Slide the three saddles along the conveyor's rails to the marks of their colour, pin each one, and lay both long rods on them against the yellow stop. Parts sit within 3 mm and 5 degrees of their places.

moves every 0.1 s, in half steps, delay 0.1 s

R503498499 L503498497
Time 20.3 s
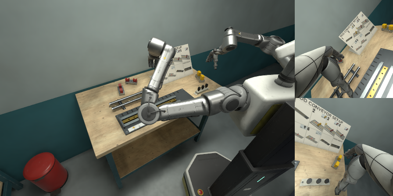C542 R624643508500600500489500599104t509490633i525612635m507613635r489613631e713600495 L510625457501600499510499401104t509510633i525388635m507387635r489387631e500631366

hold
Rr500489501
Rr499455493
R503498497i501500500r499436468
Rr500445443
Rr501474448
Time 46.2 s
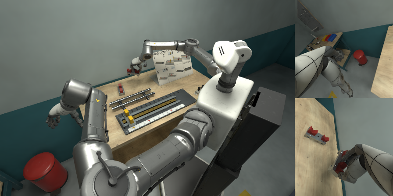C542 R477667528509593536403500524030t515528634i526574636m507574635r489546560e584612510 L407630354500600501599500488104t509510633i525388635m507387635r489387631e468585269

Rt502531489 B498566446
Rt502531489 B498567445
Rt502531489 B498568445
Rt502531489 B498566446
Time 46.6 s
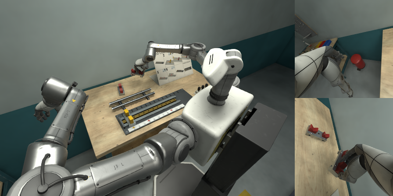C542 R485667523514593535407500537030t515528634i526574636m507574635r489546560e588612494 L391630361501600500597499474104t509510633i525388635m507387635r489387631e444585268

Rt502531489 B498563448
Rt502531489m500484494 B498558452
Rt502531489 B498552458
Rt502531489 B498545464
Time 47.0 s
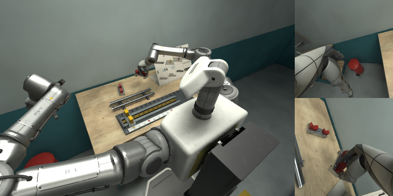C542 R493667516520593532415500552030t515528634i526574636m507574635r489546560e590612469 L374631372501600500591499458104t509510633i525388635m507387635r489387631e408585272

Rt502531489 B498537470
Rt502531489 B499527478
Rt502531489 B499516487
Rt502530489
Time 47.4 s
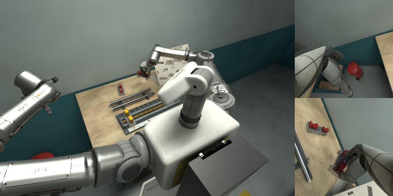C542 R497667513522593531419500559030t515528634i526574636m508574635r489546560e590612459 L366631378501600500587499451104t509510633i525388635m507387635r489387631e395585276

Rt502530489
Rt502530489
Rt502530489
Rt502531489
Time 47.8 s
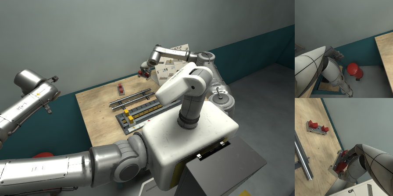C542 R498667513522593530419500559030t515528634i526574636m508574635r489546560e590612459 L367630379501600500587500451104t509510633i525388635m507387635r489387631e395585276

Rt502531489
Rt502531489
Rt502531489
Rt502531489
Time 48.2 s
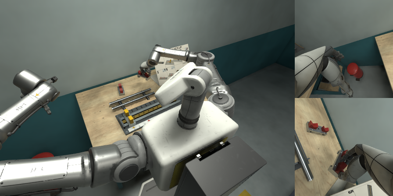C542 R497667513522593530419500559030t515528634i526574636m508574635r489546560e590611459 L366631378501600500587499451104t509510633i525388635m507387635r489387631e395585275

Rt502531490
Rt502530490
R514496490500502500500t502530490
R534496479500504500500t502530489i497483495
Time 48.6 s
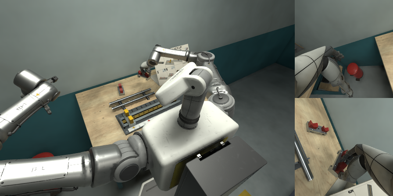C542 R497667513522593530419500559030t515528634i526574636m508574635r489546560e590611459 L366631378501600500587499451104t509510633i525388635m507387635r489387631e395585275

R561496467502508501500t502530490
R582496453501512503500t502530490
R596496445499516502500t502530490
R601498440498516499500t502530490
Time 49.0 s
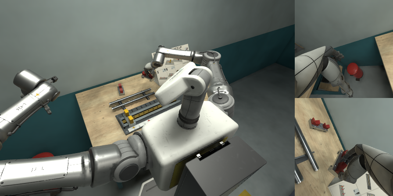C542 R508667506523593530423499563030t515528634i526574636m508574635r489546560e601609457 L366631378501600500587499451104t509510633i525388635m507387635r489387631e395585275

R601498440498516499500t502530490
R603496441498516499500t502530490
R603494441498516499500t502530490
R603496441498516499500t502530490
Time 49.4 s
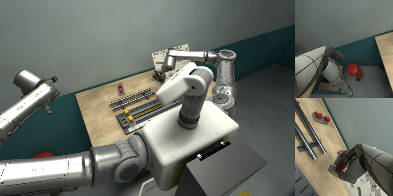C542 R532667493526593527431499572030t515528634i526574636m508574635r489546560e624604449 L366630378501600500587499451104t509510633i525388635m507387635r489387631e395585276

R601498440498516499500t502530490
R602500438499516497500t502530490
R602500438499516497500t502530490
R603498441498516499500t502530490
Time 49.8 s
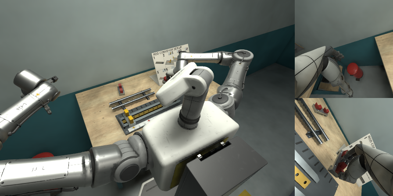C542 R550667482529593524438499579030t515528634i526574636m508574635r489546560e636601440 L366630378501600500587499451104t509510633i525388635m507387635r489387631e395585276

R596508445498516499500t502530490
R583524451500514500500t502530490
R559544467t502530490
R533558483498504499500t502530490
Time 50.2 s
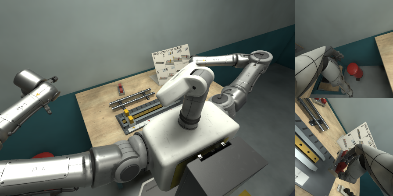C542 R569669470531593521447499585030t515528634i526574636m508574635r489546560e650597427 L366630378501600500587500451104t509510633i525388635m507387635r489387631e395585276

R513558494t502530490
R503550497500502500500t502530490
R501532496t502530490
Rt502530490
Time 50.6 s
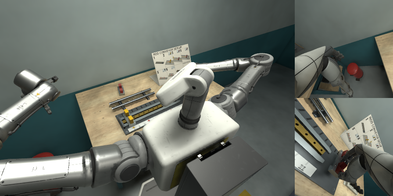C542 R574682468531593519449500586030t515528634i526574636m508574635r489546560e651601427 L366630379501600500587499451104t509510633i525388635m507387635r489387631e395584276

Rt502530490
R501496498t502530490
Rt502530490
Rt502530490
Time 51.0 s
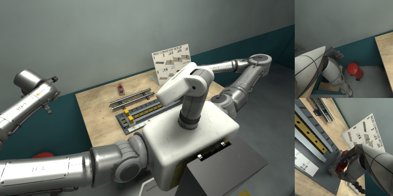C542 R574683468532593519449499586030t515528634i526574636m508574635r489546560e651602427 L366630378501600500587500451104t509510633i525388635m507387635r489387631e395585276

Rt502530490
R499498497t502530490
Rt502530490
Rt502530490
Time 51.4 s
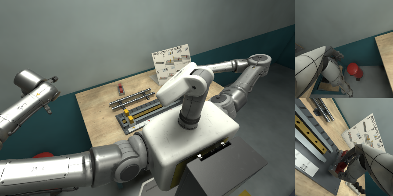C542 R574684468532593519449499586030t515528634i526574636m508574635r489546560e651602428 L366630378501600500587500451104t509510633i525388635m507387635r489387631e395585276

Rt502530490
Rt502530490
R501500498t502530490
R499516496500502500500t502530490
R497530495500504500500t502530490
R490530493t502530490
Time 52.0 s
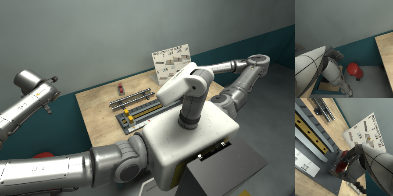C542 R573687468532593518450500587030t515528634i526574636m508574635r489546560e650604430 L366630378501600500587500451104t509510633i525388635m507387635r489387631e395585276

R483520488t502530490e475516526
R471508478t502530490
R462500473t502531489
R457498471t502531489
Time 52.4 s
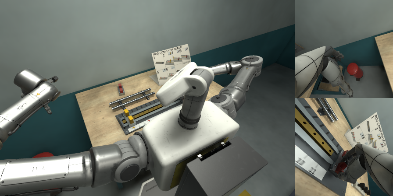C542 R568690464532593519451499587030t515527634i525573635m507574635r489546560e645608435 L366630378501600500587500451104t509510633i525388635m507387635r489387631e395585276

R454500473501500498500t502531489
R449500469t502531489
R441498462t502531489
R427496453t502531489
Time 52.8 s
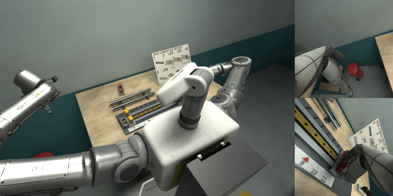C542 R558690459532593519451499587030t515527634i525573635m507574635r489546560e637612441 L366630378501600500587500451104t509510633i525388635m507387635r489387631e395584276

R417496446t502531489
R410496441t502530489
R406496440t502530490e364532551
R406498440t502530490e350506542
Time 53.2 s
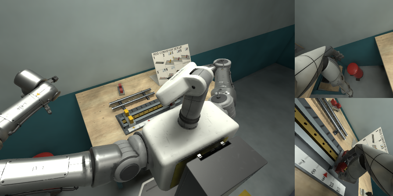C542 R538690447532593519451499587030t515528634i525574636m507574635r489546560e609622455 L366630379501600500587500451104t509510633i525388635m507387635r489387631e395585276

R406498438t502530489e340476533
R408498439t502530490e335458516 Le503494505
R408498439t502530490m499485494e337450502
R408496441t501529490i498484495e343446485 Le503504505
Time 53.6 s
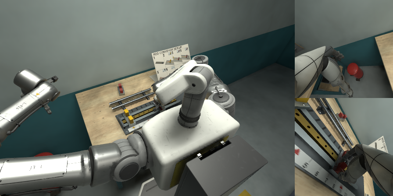C542 R521690437532593520451499587030t515528634i525574636m508574635r489546560e583618460 L366631378501600500587500451104t509510633i525388635m507387635r489387631e395583276

R409498443t501529490e350440470
R414498447t501529490e367444461
R422498454t501529490i499483495e388452457
R442498465t501530490e421464466
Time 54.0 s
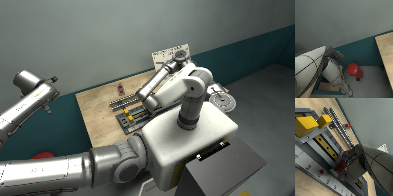C542 R502690426533592520451499587030t515528634i525574635m508574635r489546560e552606454 L366630378501600500587500451104t509510633i525388635m507387635r489387631e395586276

R465498478t501530489e453482476
R486498491t501530489
R499498497t501530489
Rt501530489
